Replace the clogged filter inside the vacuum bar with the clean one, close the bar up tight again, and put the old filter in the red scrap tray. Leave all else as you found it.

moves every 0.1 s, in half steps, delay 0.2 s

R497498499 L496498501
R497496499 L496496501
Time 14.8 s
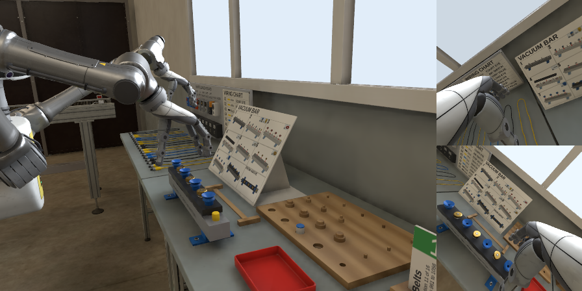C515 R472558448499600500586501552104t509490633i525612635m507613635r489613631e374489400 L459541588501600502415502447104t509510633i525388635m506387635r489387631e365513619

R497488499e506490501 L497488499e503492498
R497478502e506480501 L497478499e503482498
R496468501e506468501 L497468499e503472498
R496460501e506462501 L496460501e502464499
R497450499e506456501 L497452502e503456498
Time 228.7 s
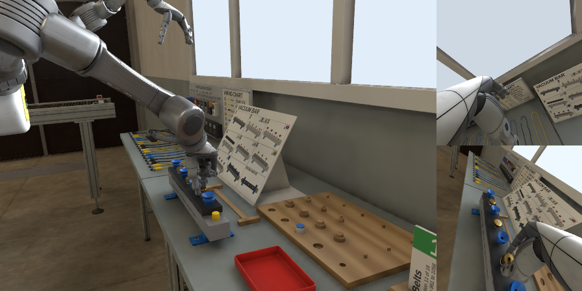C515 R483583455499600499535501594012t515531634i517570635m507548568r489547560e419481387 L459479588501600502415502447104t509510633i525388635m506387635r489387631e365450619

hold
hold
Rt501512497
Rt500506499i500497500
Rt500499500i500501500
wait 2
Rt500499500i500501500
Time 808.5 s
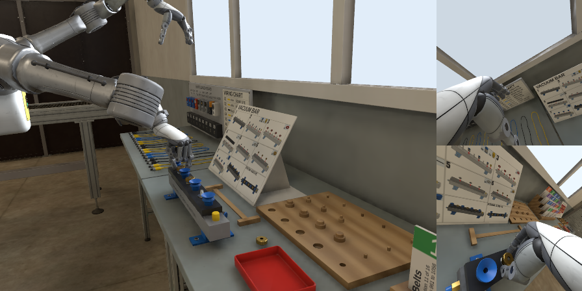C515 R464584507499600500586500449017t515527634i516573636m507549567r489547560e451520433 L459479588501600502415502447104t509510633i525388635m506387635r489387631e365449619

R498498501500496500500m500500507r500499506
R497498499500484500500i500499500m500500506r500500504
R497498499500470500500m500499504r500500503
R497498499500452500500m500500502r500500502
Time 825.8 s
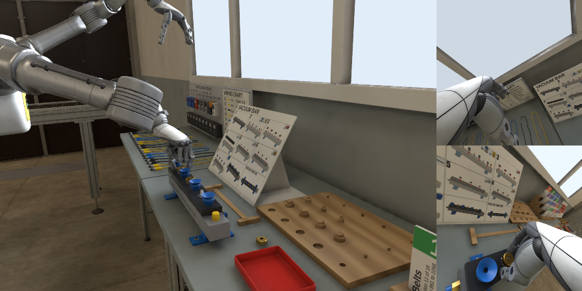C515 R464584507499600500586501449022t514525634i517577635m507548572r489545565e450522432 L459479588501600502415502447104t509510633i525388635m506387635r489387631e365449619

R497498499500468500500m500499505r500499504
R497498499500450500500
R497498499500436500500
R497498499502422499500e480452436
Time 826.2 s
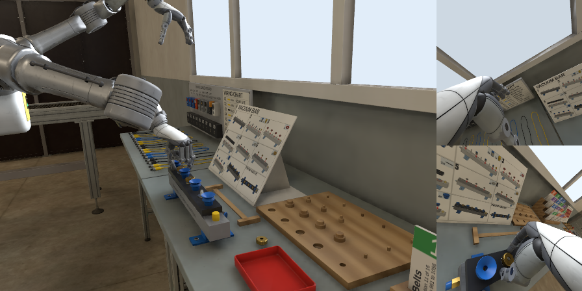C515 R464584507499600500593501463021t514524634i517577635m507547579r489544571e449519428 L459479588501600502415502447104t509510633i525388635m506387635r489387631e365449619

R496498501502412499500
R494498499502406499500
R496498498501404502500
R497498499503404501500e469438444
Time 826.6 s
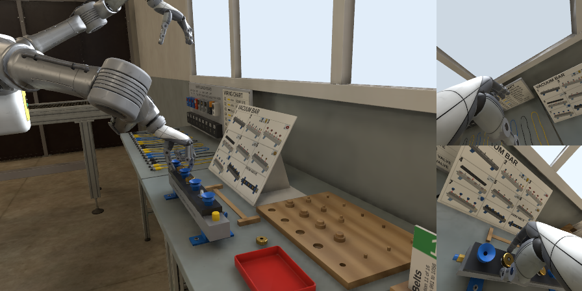C515 R464584507500600498598501518021t514524634i517577635m507547580r489544571e444509414 L459479588501600502415502447104t509510633i525388635m506387635r489387631e365449619

R497498499503408501500 Le503502498
R497498499503418501500
R497498499504428502500
R498496501504444502500
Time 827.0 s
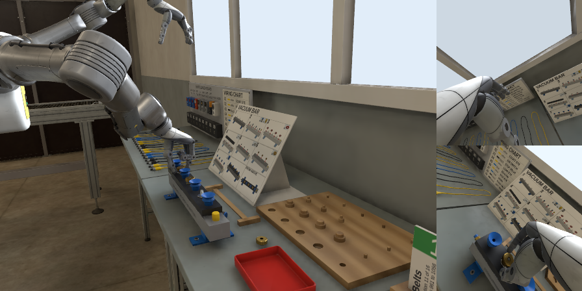C515 R463585507501600498567501574021t514524634i517577635m507547580r489544571e440498405 L459479588501600502415502447104t509510633i525388635m506387635r489387631e365450619

R496498501501460502500
R496498501501478502500
hold
R497498499500500500500
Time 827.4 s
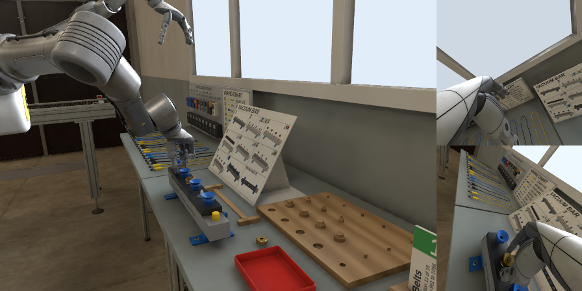C515 R463584507501600499536501593021t514524634i517576635m507547580r489544571e440492406 L459479588501600502415502447104t509510633i525388635m506387635r489387631e365449619

hold
hold
Rt500502500
Rt501505500i500497500
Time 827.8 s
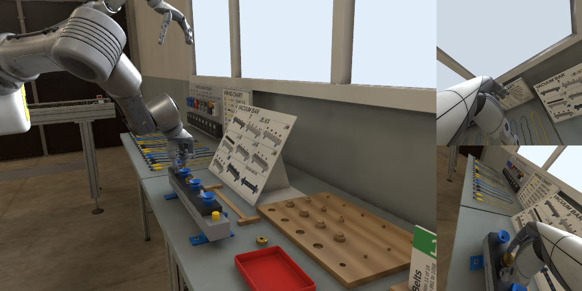C515 R463584507500600499535500594021t514525634i517576635m507547580r489544571e440492406 L459479588501600502415502447104t509510633i525388635m506387635r489387631e365449619

hold
Rt501504500i500497500
Rt500499500i500497500
Ri500497500
Ri500497500
Ri500497500
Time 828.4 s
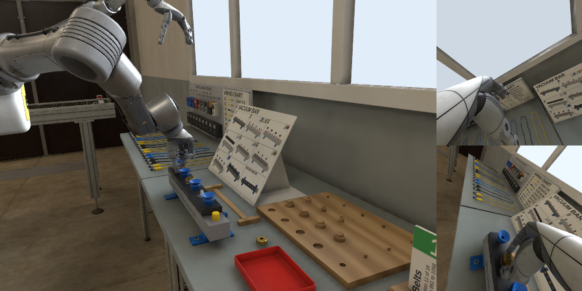C515 R463584507500600499535501594016t515527634i517571635m507547580r489544571e440492406 L459479588501600502415502447104t509510633i525388635m506387635r489387631e365449619

Ri500497500
Ri500496500
Ri500499500
Rt500504499i500497499
Rt501509498i501493498m500500497r500500497
Rt500506499i500495499
R497498499500504500500t500506499m500500496r500500497
R497498502500516500500t500505499i501495498m500500497r500500497
R497498502500530500500t500506499i501493498m500500497r500500497
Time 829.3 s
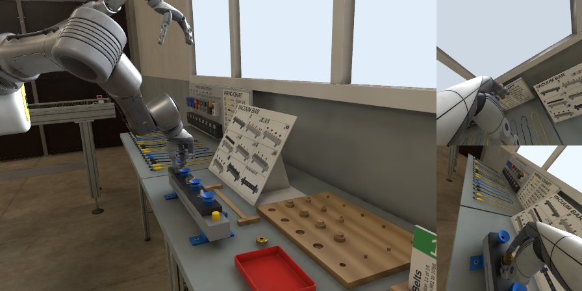C515 R463584507500600499535500594013t515529634i516569635m507547577r489544568e440492406 L459479588501600502415502447104t509510633i525388635m506387635r489387631e365449619

R496498501500548500500t500507499m500500497r500500497e499530503
R496498501500564500500t501508499m500500497r500501497
R497498502499578498500t500509498i501491498m500500497r500501497
R497498502499588498500t500510498i501490497m500500497
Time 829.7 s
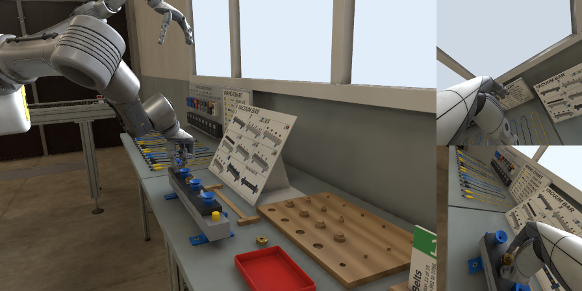C515 R463584507500600499558501581012t515529634i517569635m507547573r489544565e439498405 L459479588501600502415502447104t509510633i525388635m506387635r489387631e365449619

R497498502499594498500t500510498i502488497m500500497r500501498e531560552
R496498501499596498500t500511498m500501497r500501498
R495496503499594498500t500511498
R495496503497592499500t500511497r500501499e534558584
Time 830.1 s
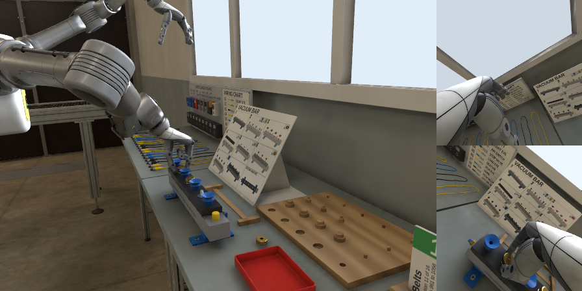C515 R464584507499600500595501532012t515530634i517569635m507547569r489545562e444509413 L459479588501600502415502447104t509510633i525388635m506387635r489387631e365450619

R494498502497582499500t500510497
R494498502497572499500t500510497
R494498502497556499500t500510497e515530557
R497498502496540501500t500509498e515508546
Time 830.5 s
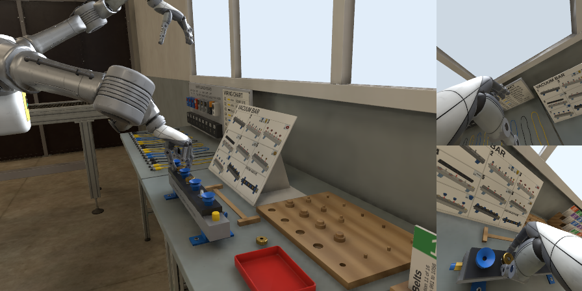C515 R464584507499600501596501472012t515531634i517569636m507548568r489546560e449520427 L460479588501600502415502447104t509510633i525388635m506387635r489387631e365449619

R497498502496522501500t500509498
Rt500509498
Rt500510498
Rt500510498
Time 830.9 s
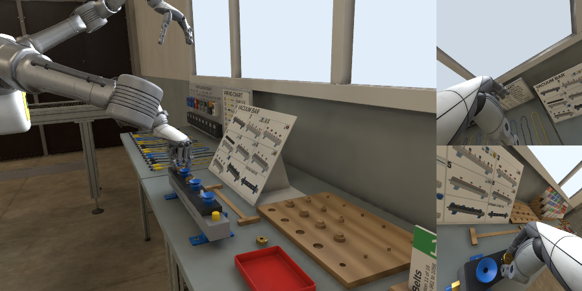C515 R464584507500600500586500449012t515531634i517569636m507548568r489546560e450521433 L459479588501600502415502447104t509510633i525388635m506387635r489387631e365449619

Rt500507499i501491498
Rt500502499i500497499
Rt500499500i500501500
R496498501
Rt500499500
Rt500499500i500500499
Rt499496500i500503500
Rt499495500i500506500m500499504r500499504
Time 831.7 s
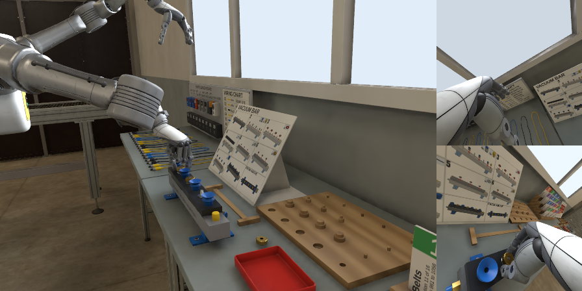C515 R464584507499600499586500449015t515529634i517572636m507548568r489546560e450521433 L459479588501600502415502447104t509510633i525388635m506387635r489387631e365449619

Ri500506500m500499506r500497507
Rt500498500i500503500m499500506r500497507
R498498501500496500500m499500507r500499506
R498498501500484500500i500499500m500500506r500500504
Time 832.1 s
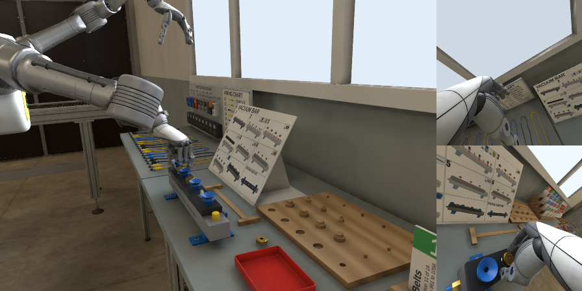C515 R464584507499600499586500449022t514525634i517578636m507547573r489544567e450521433 L459479588501600502415502447104t509510633i525388635m506387635r489387631e365449619

R497496499502468499500m500499504r500500503
R497496499502450499500m500500502
R497498499500436500500m500500501e488460447
R496498501500422500500
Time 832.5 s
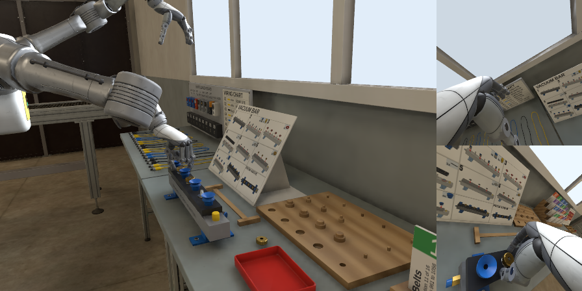C515 R464584507499600499595500468022t514524634i517577636m507547579r489543571e449518428 L459479588501600502415502447104t509510633i525388635m506387635r489387631e365449619

R496498501503412501500m500500501
R494498499503406501500
R496498498503404501500
R497496499503406501500e470438443
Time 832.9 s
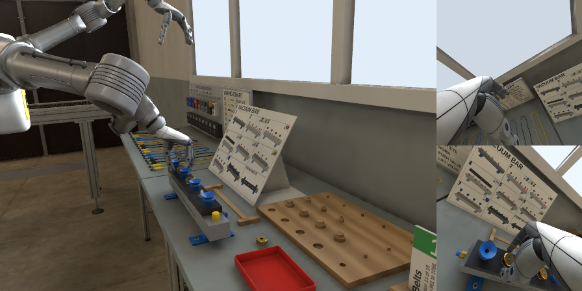C515 R463584507500600498597501526022t514524634i517577636m507547580r489543571e445508414 L459479588501600502415502447104t509510633i525388635m506387635r489387631e365449619

R499496498503408501500
R497496499503416501500
R497496499503428501500
R496496501502444503500
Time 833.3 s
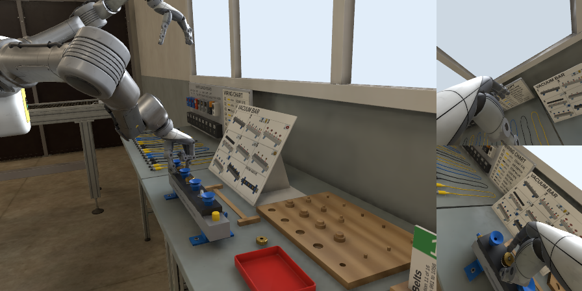C515 R464585506501600498562501579023t514524634i516580636m507547580r489543571e440497406 L459479588501600502415502447104t509510633i525388635m506387635r489387631e365450619

R497496502501460502500
R499496503501478502500
hold
R497498499
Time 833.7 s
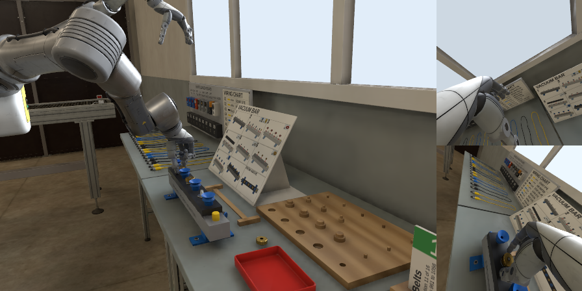C515 R463584507500600499535501594022t514524634i517577636m507547580r489543571e440491406 L459479588501600502415502447104t509510633i525388635m506387635r489387631e365450619

hold
Rt500502500i499498500
Rt501505500i500495500
Ri500494500
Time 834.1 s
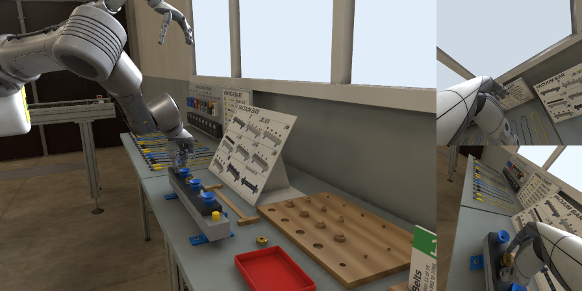C515 R463584506500600499535501594021t514525634i516577636m507547580r489543571e440491406 L459479588501600502415502447104t509510633i525388635m506387635r489387631e365450619

Rt501504500i500494500
Rt501504500i500494500
Rt500499500i500494500
Rt500501500i500498500
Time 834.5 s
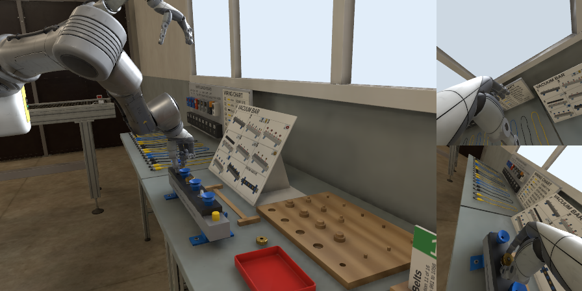C515 R463584506500600499535501594013t515529634i516570636m507547580r489543571e440491406 L459479588501600502415502447104t509510633i525388635m506387635r489387631e365450619

Rt501511497i502489496m500500498r500500499
Rt502522494i503480493m500500496r500500497
Rt503527491i505475490
Rt502526491i504476490m500500497r500500497
Rt502526491i503475490m500500497r500500497
R496498501500502500500t503525492i502475490m500500497r500500497
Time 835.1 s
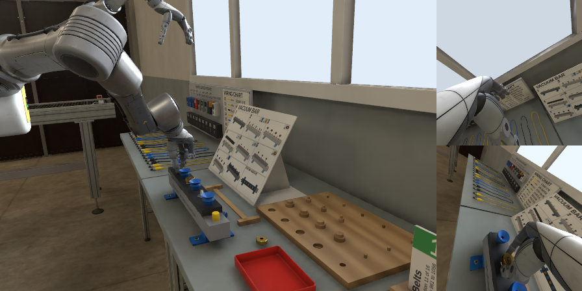C515 R464584506500600499535501594011t515531634i519568636m507547577r489543568e440491406 L459479588501600502415502447104t509510633i525388635m506387635r489387631e365450619

R498496501500512500500t503526492m500500497r500500497
R497496499500520500500t503526491m500500497r500501497
R496498501501524497500t503526491m500500497r500501497
R496498501501524497500t503526491m500500497r500501497e502514503
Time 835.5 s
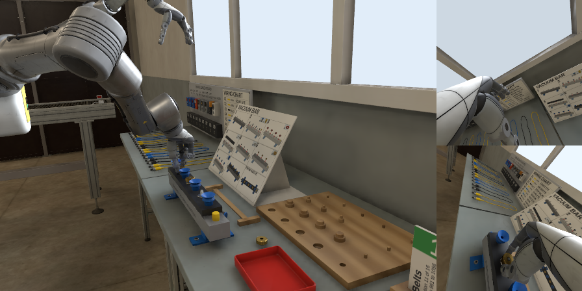C515 R464584507500600499540501592011t515530634i519567635m507547573r489543564e439493405 L459479588501600502415502447104t509510633i525388635m506387635r489387631e365450619

R496498501500524500500t503526491m500500497r500501498
R497498502500524500500t503525491m500501498
R497498502500524500500t503526491m500501498r500502499
R496496501500524500500t504526491m500501499
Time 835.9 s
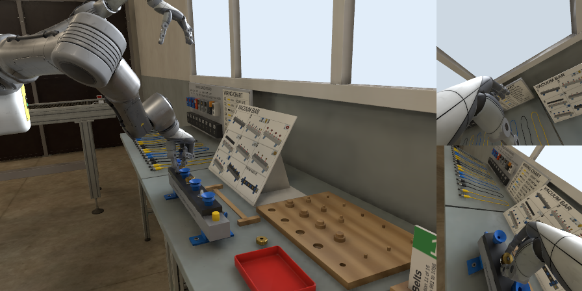C515 R464584506500600499555501584010t515531634i519567636m507547569r489545561e439495405 L459479588501600502415502447104t509510633i525388635m506387635r489387631e365449619

R496496501500526500500t504525491
R495498503499526498500
R495496503499524498500
R494496502500524500500
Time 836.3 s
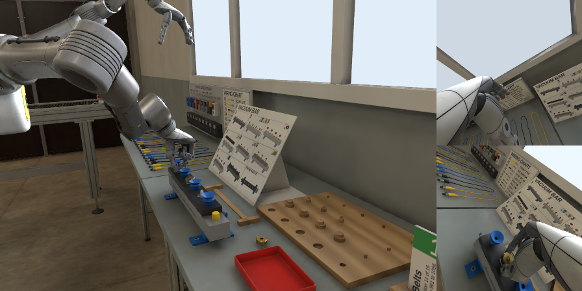C515 R464584506500600500569501573011t515531634i519568636m507548568r489547560e440498406 L459479588501600502415502447104t509510633i525388635m506387635r489387631e365449619

R496498501500524500500
R496496501500524500500
R494496502500524500500
R494498502500524500500
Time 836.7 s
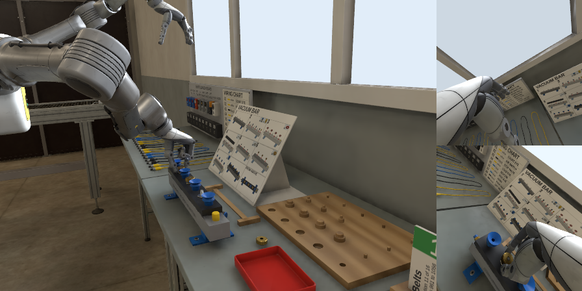C515 R464584506500600500580500560011t515531634i519568636m507548568r489547560e441501407 L459479588501600502415502447104t509510633i525388635m506387635r489387631e365449619

R496498501499524498500
R494496502497524499500
R494496502498526501500
R494498502500526500500
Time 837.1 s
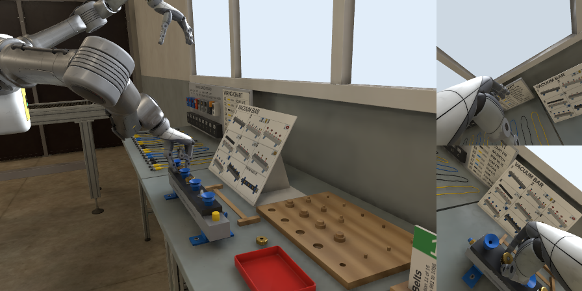C515 R464584506500600500589500545011t515531634i519568636m507548568r489547560e442505410 L459479588501600502415502447104t509510633i525388635m506387635r489387631e365449619

R494498502500524500500t506525492e513512523
R494498502499524498500
R495496503498524501500t506525492
R495496503498524501500t507525492
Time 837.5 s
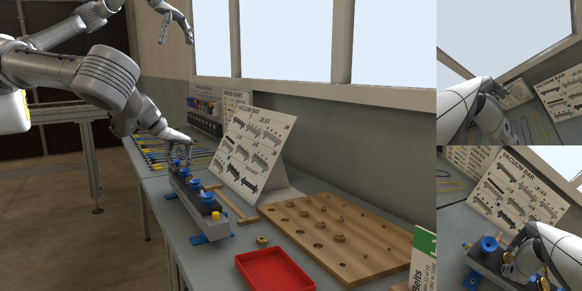C515 R464584506500600500596500529011t515531634i519568636m507548568r489547560e444508413 L459479588501600502415502447104t509510633i525388635m506387635r489387631e365450619

R495496503500524500500t507525492
R494496502500524500500t507525491
R495496503500524500500t507525491
R495496503497524499500t507525492
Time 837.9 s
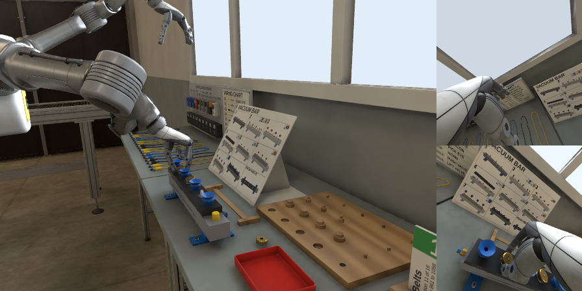C515 R464584506500600500599500512011t515531634i519568636m507548568r489547560e446511417 L459479588501600502415502447104t509510633i525388635m506387635r489387631e365449619

R495496503497524499500t507525492
R496496501500526500500t508525492
R496498501500526500500t508525491
R496498501500524500500t508525491
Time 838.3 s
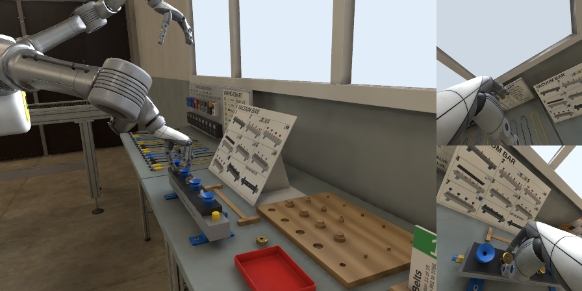C515 R464584506500600500600500495011t515531634i519568636m507548568r489547560e447514421 L459479588501600502415502447104t509510633i525388635m506387635r489387631e365449619

R495498503498524501500t508525491e510508529
R497498502498524501500t508525492
R497498502498524501500t508525492
R497498502500524500500t509525491
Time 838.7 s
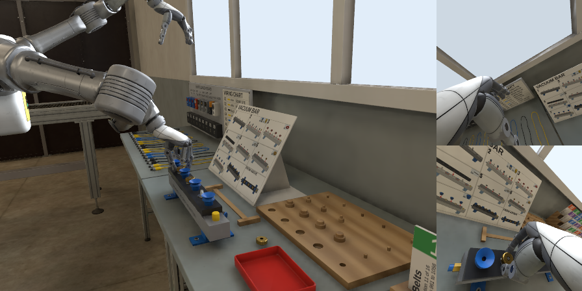C515 R464584506499600500597501477011t515531634i519568636m507548568r489547560e449516426 L459479588501600502415502447104t509510633i525388635m506387635r489387631e365449619

R497496502499524498500t509525491
R497496502499526498500t509525491
R497496502500526500500t509525491
R497498502498522501500t509526491
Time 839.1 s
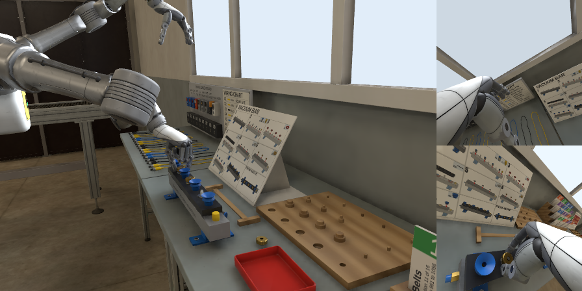C515 R464584506500600500592500461011t515531634i519568636m507548568r489547560e450519430 L459479588501600502415502447104t509510633i525388635m506387635r489387631e365449619

R497498502498514501500t510525491
Rt510525491
Rt510525491
Rt510525491
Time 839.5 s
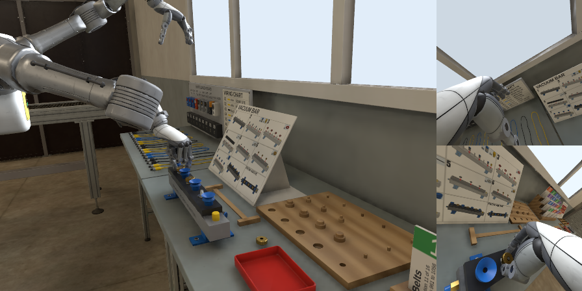C515 R464584506499600500586501449011t515531634i519568636m507548568r489547560e450521432 L459479588501600502415502447104t509510633i525388635m506387635r489387631e365449619

Rt507518495i500481493
Rt502505499i499495499
Rt500499500i501500500
Ri502500500
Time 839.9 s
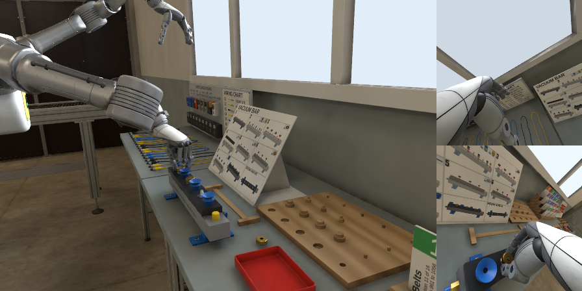C515 R464584506499600500586501449011t515531634i517569636m507548568r489547560e450521432 L459479588501600502415502447104t509510633i525388635m506387635r489387631e365449619

Rt500499500i502500500
Rt500499500
Rt500497500i501502500
Rt499494500i499507499m500499504r500498504
Rt500496500i498506499m500499506r500497507
Ri497504499m500500506r500497507
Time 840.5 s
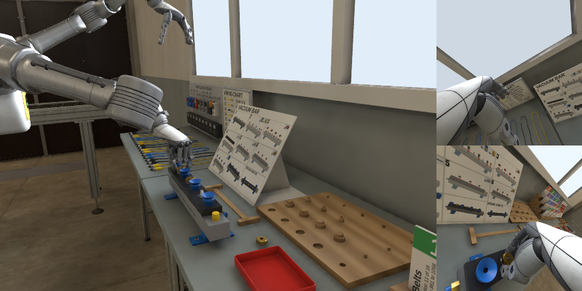C515 R464584506499600500586501449016t515528634i520572636m507548568r489547560e450521432 L459479588501600502415502447104t509510633i525388635m506387635r489387631e365449619

R497496499500496500500i498501500m500500507r500499506
R497496499500484500500m500500506r500500504
R498498501502468499500r500500503e498480480
R496500501502450499500
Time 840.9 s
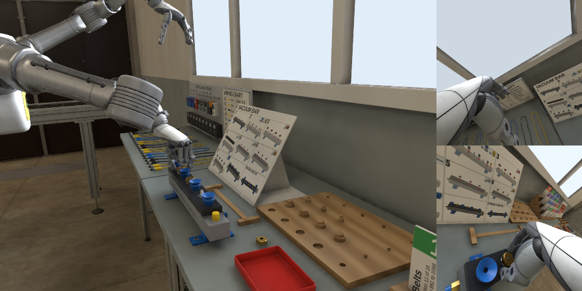C515 R464584506499600500587501451021t514525634i517577635m507547576r489543569e450520431 L459479588501600502415502447104t509510633i525388635m506387635r489387631e365449619

R497498499500436500500m500500501
R497496499500422500500
R497496499502412499500e473446429
R497498499503406501500
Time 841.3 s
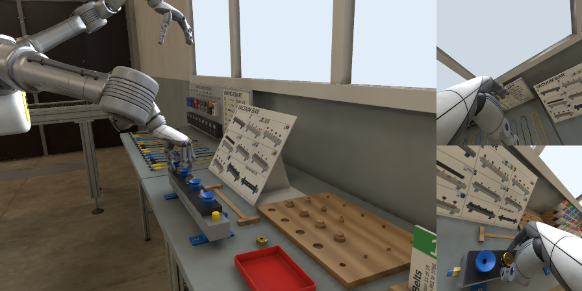C515 R464584506499600499599501486021t514525634i517577635m507547579r489543571e448514421 L459479588501600502415502447104t509510633i525388635m506387635r489387631e365449619

R496496498503404501500
R496496498503406501500
R496496498503410501500
R497496499503416501500e486446480 Le502504499
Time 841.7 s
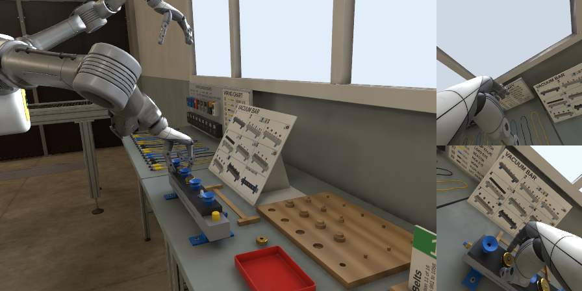C515 R464584506500600498587501550021t514525634i517577635m507547580r489543571e441502408 L459479588501600502415502447104t509510633i525388635m506387635r489387631e365449619

R498496501503428501500
R498496501504444502500
R497498502502460503500
R496498501501478502500
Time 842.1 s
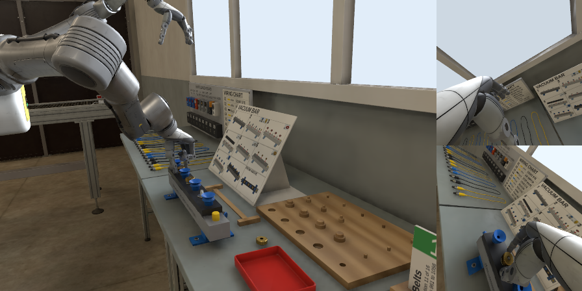C515 R463584506501600498548501588021t514525634i517577635m507547580r489543571e439493405 L459479588501600502415502447104t509510633i525388635m506387635r489387631e365449619

hold
hold
Ri499500500
Rt500503500i499497500
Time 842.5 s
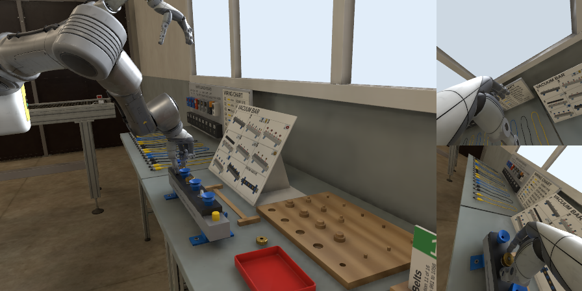C515 R463584506500600499535500594021t514525634i517577635m507547580r489543571e440491406 L459479588501600502415502447104t509510633i525388635m506387635r489387631e365449619

Rt501504500i500495500
Ri500495500
Rt500503500i500495500
Rt501503500i500495500
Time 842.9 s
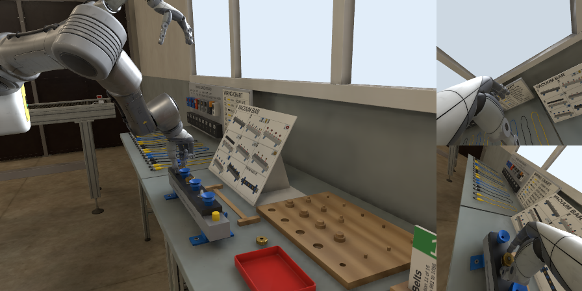C515 R463584506500600499535501594016t515528634i516573635m507547580r489543571e440491406 L459479588501600502415502447104t509510633i525388635m506387635r489387631e365449619

Ri500495500
Rt499500500i500498499
Rt501510498i502489497m500500499r500500499
Rt501519494i503480493m500500496r500500497
Rt502525492i504475491
Rt502524492m500500497r500500497
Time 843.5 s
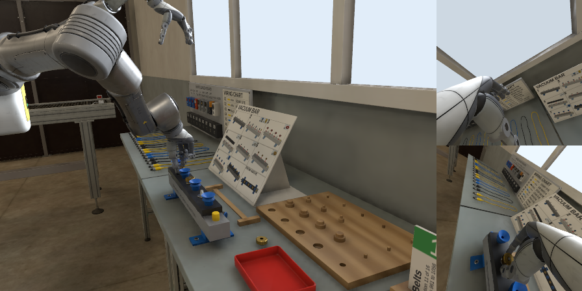C515 R463584506500600499535501594012t515531634i517569635m507547578r489543570e440491406 L459479588501600502415502447104t509510633i525388635m506387635r489387631e365449619

Rt502524492i504475491m500500497r500500497
R498496501500506500500t502524492m500500497r500500497
R498496501500516500500t502524492m500500497r500500497
R497496499500522500500t502524492m500500497r500501497
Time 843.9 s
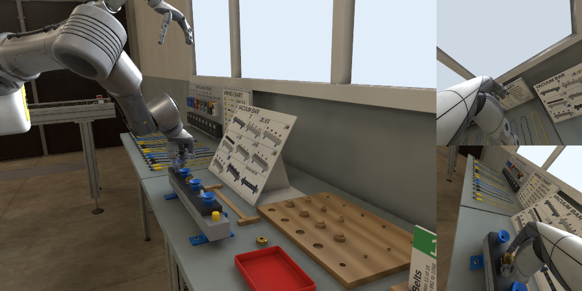C515 R463584506500600499537501593011t515531634i516569635m507547574r489543566e440491406 L459479588501600502415502447104t509510633i525388635m506387635r489387631e365449619

R497496499499524498500t502525492m500500497r500501497
R497496499499524498500t502524492m500500497r500501497
R497496499500524500500t502524492m500500497r500501498
R497496499500524500500t502524492m500501498
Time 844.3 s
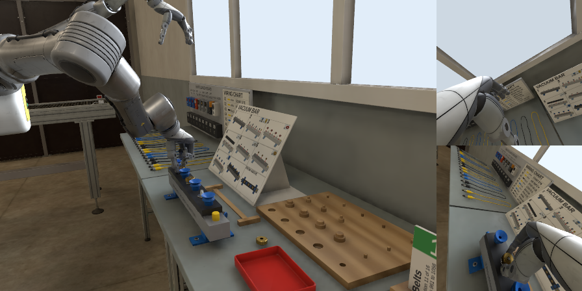C515 R463584506500600499551501586011t515531634i516569635m507548570r489544562e439494405 L459479588501600502415502447104t509510633i525388635m506387635r489387631e365449619

R497496499500524500500t502524492r500502499
R496496501499524498500t502524492
R497496499499524498500t502524492
R497496499500524500500t502524492
